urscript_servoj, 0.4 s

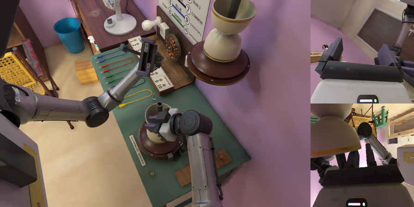R joints 66 17 -72 91 116 -75 115, 438 74 230, -53 62 -58, -76 -65 0, 20. L joints 32 8 6 89 150 -91 55, 486 220 393, -39 -60 69, -46 -52 -72, 94. Torso joints 323. Base. Camera 308 -250 866, 23 52 -83, 90 -43 -2
servoj([1.1590, 0.3047, -1.2487, 1.5825, 2.0244, -1.3120, 1.9991]) # right
rq_move(200) # right
servoj([0.5657, 0.1355, 0.1017, 1.5619, 2.6253, -1.5907, 0.9650]) # left
rq_move(0) # left
set_torso([0.323])
set_base([0.000, 0.000, 0.0000])

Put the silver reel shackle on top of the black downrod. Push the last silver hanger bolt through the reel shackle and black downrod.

servoj([1.2209, 0.3825, -1.2527, 1.6269, 1.9933, -1.3413, 1.9968]) # right
rq_move(113) # right
servoj([0.4961, 0.2968, 0.0718, 1.5457, 2.5300, -1.6010, 1.0627]) # left
rq_move(127) # left
set_torso([0.328])
set_base([0.000, 0.000, 0.0001])
